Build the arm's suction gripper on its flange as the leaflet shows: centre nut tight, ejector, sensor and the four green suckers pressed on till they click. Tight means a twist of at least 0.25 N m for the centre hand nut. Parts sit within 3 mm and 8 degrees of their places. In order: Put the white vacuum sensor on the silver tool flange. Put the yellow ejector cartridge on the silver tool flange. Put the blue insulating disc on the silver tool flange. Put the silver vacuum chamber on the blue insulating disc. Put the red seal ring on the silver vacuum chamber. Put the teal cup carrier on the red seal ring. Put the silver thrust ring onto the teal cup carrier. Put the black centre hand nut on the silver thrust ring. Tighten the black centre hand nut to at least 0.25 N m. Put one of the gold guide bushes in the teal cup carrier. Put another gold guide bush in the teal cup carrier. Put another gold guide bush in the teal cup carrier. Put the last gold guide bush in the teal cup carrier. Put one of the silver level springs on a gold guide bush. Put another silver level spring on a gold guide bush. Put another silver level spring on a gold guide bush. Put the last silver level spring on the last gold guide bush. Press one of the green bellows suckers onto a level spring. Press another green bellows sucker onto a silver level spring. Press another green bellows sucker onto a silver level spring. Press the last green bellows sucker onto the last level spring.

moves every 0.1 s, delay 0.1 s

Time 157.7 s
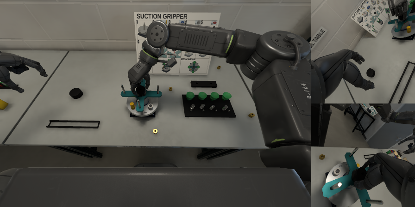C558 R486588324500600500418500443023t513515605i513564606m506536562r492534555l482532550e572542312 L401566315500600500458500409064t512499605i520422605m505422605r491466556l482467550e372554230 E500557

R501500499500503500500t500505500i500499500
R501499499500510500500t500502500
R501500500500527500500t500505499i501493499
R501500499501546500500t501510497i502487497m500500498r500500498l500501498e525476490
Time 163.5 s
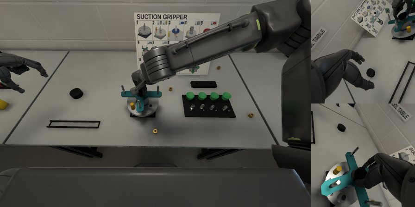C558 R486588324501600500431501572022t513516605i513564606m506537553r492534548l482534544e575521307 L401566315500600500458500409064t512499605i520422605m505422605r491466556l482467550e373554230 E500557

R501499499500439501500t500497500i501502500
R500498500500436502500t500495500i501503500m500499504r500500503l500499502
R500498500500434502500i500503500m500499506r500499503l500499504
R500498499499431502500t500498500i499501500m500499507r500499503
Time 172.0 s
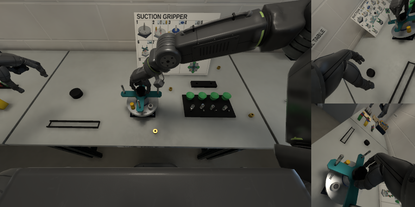C558 R486589325503600501400503508028t513512605i513567606m506537553r492534548l482534543e578527308 L401566315500600500458500409064t512499605i520422605m505422605r491466556l482467550e372554230 E500557

R501499498498431503500m500500505r500500503l500498502e479554517
R500498497498443503500m500499506l500499504e473533513
R500498497498464503500t499500500m500500505r500499505
Rm500500504l500500502
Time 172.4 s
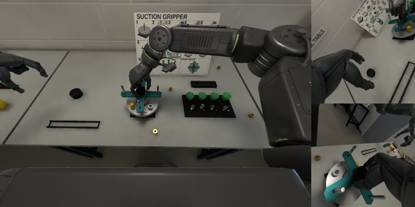C558 R486589325500600500415500447028t513511605i512568605m506536559r492534551l482533547e573540312 L401566315500600500458500409064t512499605i520422605m505422605r491466556l482467550e373554230 E500557

Rr500500504l500500501
R502500499500498500500l500500501
R501500499l500500501
Rm500500501l500500501
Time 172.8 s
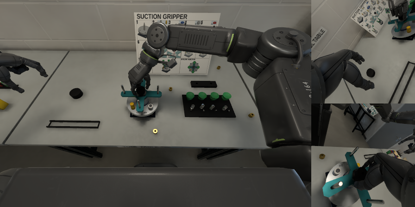C558 R486588325500600500418499442028t512511605i512568605m506537562r492534555l482533548e572541312 L401566315500600500458500409064t512499605i520422605m505422605r491466556l482467550e372554230 E500557

Rt500503500i500496500l501500502
R501499499500501500500t500505500i500495500
R501499499500502500500t500505500i500495500
R501499499500503500500t500505500i500494500
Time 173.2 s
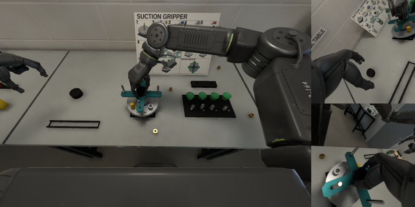C558 R486588325500600500418500443023t512515605i512564606m506537563r492534555l483533550e572541312 L401566315500600500458500409064t512499605i520422605m505422605r491466556l482467550e372554230 E500557

R501500499501508500500t500504500i500499500
R501500499501524500500i501495499
R502500499501542500500t501509498i501489498m500500498r500500498l500500498e522474490
R502500499500556500500t502514497i502483496m500500497
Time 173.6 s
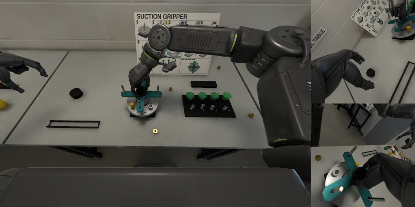C558 R486589325501600501407501462021t512517605i513563605m506537562r492534555l483533550e576538311 L401566315500600500458500409064t512499605i520422605m505422605r491466556l482467550e373554230 E500557

R501499498500562501500t502514497r500500497e510436481
R501498498500560502500t502514497i502483496m500500497l500500498e490423477
R502498498500555502500m500500497r499500498e480431479
R502499498500554501500t502515497r499500498l501500498e481458487
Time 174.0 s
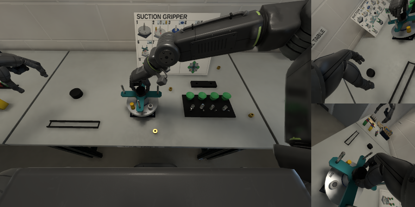C558 R486589325501600500404501528019t512517604i513562605m506537558r492534552l482533547e575516305 L401566315500600500458500409064t512499605i520422605m505422605r491466556l482467550e372554230 E500557

R502499498500558501500m500500497r500500498l501500498
R501498499502558502500
R501497500503542502500t504514497m500500497r500500498l500500498
R500497500503524502500
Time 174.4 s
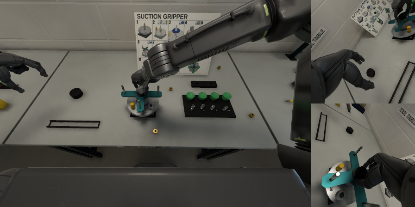C558 R486589324501600499436501576019t512518604i513562605m506537555r492534550l483533545e570511304 L401566315500600500458500409064t512499605i520422605m505422605r491466556l482467550e373554230 E500557

hold
Rm500501499r500501498l500501499
R501498499
R501499499500500500500
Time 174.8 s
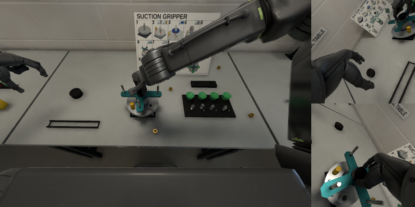C558 R486589325500600500442500582020t512517605i513561605m506538553r492535548l482534544e568511304 L401566315500600500458500409064t512499605i520422605m505422605r491466556l482467550e372554230 E500557

Rt503514497i501487497m500500499r500501499
R501499499500499500500t501506499i500494499
R501498499500496500500t500499500i500501500m500500501r500500501
R501499499500481500500t500499500m500500501r500499501
R501500498499461499500t500498500i500501500e517501497
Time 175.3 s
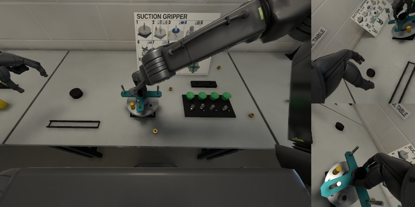C558 R486589325500600500437500578023t512515605i513563605m506537554r492535548l482534543e569512304 L401566315500600500458500409064t512499605i520422605m505422605r491466556l482467550e373554230 E500557

R502500498499448500500t500498500i500502500
R501499499500444501500t500496500i501503500e524524505
R500498500501443502500i501502500e527553514
R500498501500439502500
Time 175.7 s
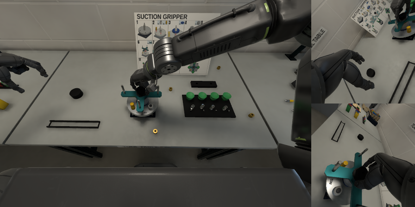C558 R486589324502600500405502530027t513512605i514566605m506537554r492534548l482534544e576518305 L401566315500600500458500409064t512499605i520422605m505422605r491466556l482467550e372554230 E500557

R502499500499435502500i499500500m500499503r500500502l500499503
R502499499498432502500i499500500m500499506r500500503
R501499497498437503500m500499506e475546515
R500498497498455503500m500500505l500500503
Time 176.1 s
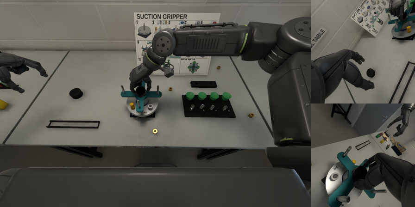C558 R486589325501600501408502461028t513511605i513567605m506536559r492534551l482533546e575539311 L401566315500600500458500409064t512499605i520422605m505422605r491466556l482467550e372554230 E500557

Rr500500502l500500503
R501499498
R502500498500497500500m500500501
Rr500500502l500500501
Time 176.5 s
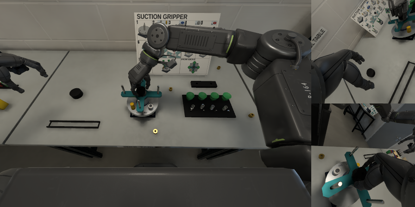C558 R486589325499600500418499442028t513511605i513567605m506536561r492534553l482533549e572542312 L401566315500600500458500409064t512499605i520422605m505422605r491466556l482467550e372554230 E500557

hold
Rt500501500i500499500r500500502
Rt500505500i500495500
R501499499500502500500
Rt500505500i500495500
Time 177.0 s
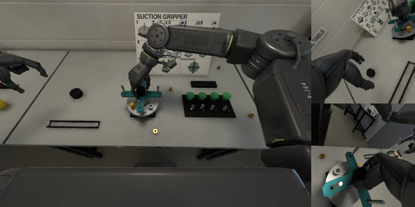C558 R486589324499600500418499442025t513513605i513564606m506536562r492534555l482533550e572542312 L401566315500600500458500409064t512499605i520422605m505422605r491466556l482467550e372554230 E500557

R501499499500504500500t500505500i499500500
R501500499501517500500
R501500500501535500500t500502499i500496499e520480492
R501500499501551500500t500507498i501489498m500500499r500500499l501500499
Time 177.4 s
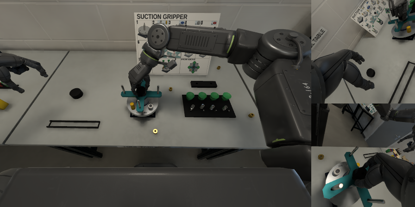C558 R486589325500600500413500452021t512517605i512564606m506536562r492534555l482533550e575540311 L401566315500600500458500409064t512499605i520422605m505422605r491466556l482467550e372554230 E500557

R501499499500561500500t501512497i502484497m500500497r500500497l501500498
R501498498500563501500t502514497i502483496e503436482
R502498498500561502500m500500497l501500498e492440483
R502498498500559502500m500500497r500500498l500500498e487458489
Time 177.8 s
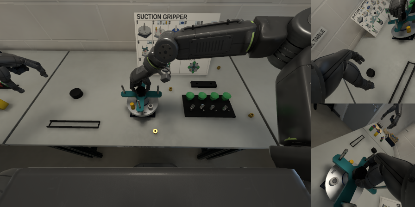C558 R486589325502600500401502515019t512518604i513562605m506536559r492534553l482533548e578522307 L401566315500600500458500409064t512499605i520422605m505422605r491466556l482467550e372554230 E500557

R501498498501561502500r499500498
R501498499502560502500i502484497m500500497r499500498l500500498
R500497499503545502500
Rm500500498r500501498l500501498
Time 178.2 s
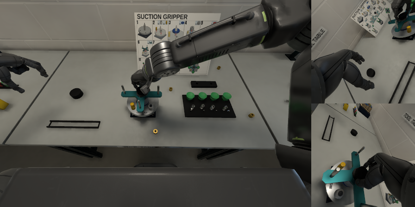C558 R486589324501600499431502572019t512518604i513563605m506536556r491534550l482533546e572516306 L401566315500600500458500409064t512499605i520422605m505422605r491466556l482467550e373554230 E500557

hold
Rm500501498r500501498l500501498
hold
hold
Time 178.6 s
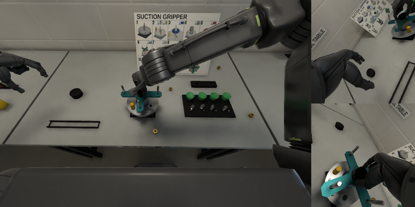C558 R486589324500600500442500581019t512518604i513562605m506537554r492535548l482534544e570516306 L401566315500600500458500409064t512499605i520422605m505422605r491466556l482467550e372554230 E500557

hold
Rr500501499l500501499
hold
hold
R501497499
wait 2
Rt503514497i501486496
R501498499500499501500t501507499i500493499
R501498499500493501500t499500500i500501500
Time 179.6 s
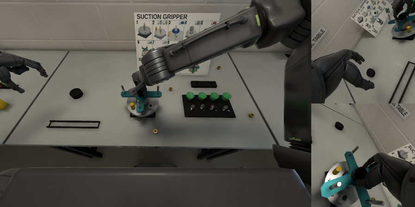C558 R486589324501600500442500581020t512517604i513562605m506537553r492536547l482535542e570516306 L401566315500600500458500409064t512499605i520422605m505422605r491466556l482467550e372554230 E500557

R501498498500475500500t500499500e512499496
R501499498499456499500t500499500i501502500
R501500499499445500500t500498500i500502500
R501499500500442501500t500497500i500503500e522530505
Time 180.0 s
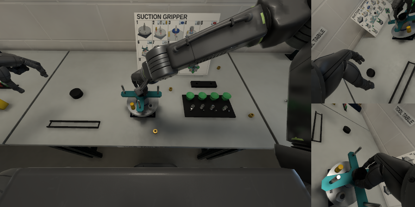C558 R486589324502600499420502560023t512516604i513565606m506537553r492536547l482535542e575516305 L401566315500600500458500409064t512499605i520422605m505422605r491466556l482467550e372554230 E500557

R500498501500440502500t500496500i500502500
R501498500500437502500m500500501r500499501l500500501
R501499499499433502500m500499505r500498503l501498502
R501500498498432502500m500499506r500499505l500499503
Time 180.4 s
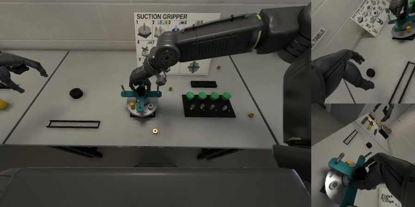C558 R486588325503600501400503498028t512512604i513567606m506537554r492535548l481535543e578533309 L401566315500600500458500409064t512499605i520422605m505422605r491466556l482467550e372554230 E500557

R500499497498444503500m500499506r500499504l501498505e473534513
R500499497498464503500m500500505
Rr500500502l500500503
Rr500500502l500500501
